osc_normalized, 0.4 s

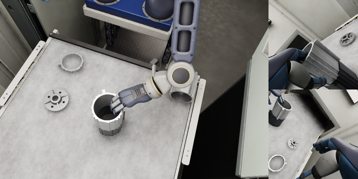R 542 -147 346, 0 0 -100, 100 0 0, 81, tips 13 -10 103, 18 89 104, 3 90 105, -11 90 102. L 756 147 163, 20 -27 -94, -61 72 -33, 37, tips 13 -14 104, 18 -64 105, 3 -64 105, -11 -65 102. Camera 976 220 775, -42 -8 -90, -32 94 7

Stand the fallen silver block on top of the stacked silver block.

[0.000, 0.000, 0.000, 0.000, 0.000, 0.000, -1.00, 0.000, 0.000, 0.000, 0.000, 0.000, 0.000, 0.000, 0.000, 0.000, 0.000, 0.000, 0.000, 0.000, 0.002, 0.236, 0.000, 0.000, 0.000, 0.08, 0.000, 0.000, 0.000, 0.000, 0.000, 0.000, 0.000, 0.000, 0.000, 0.000, 0.000, 0.000]
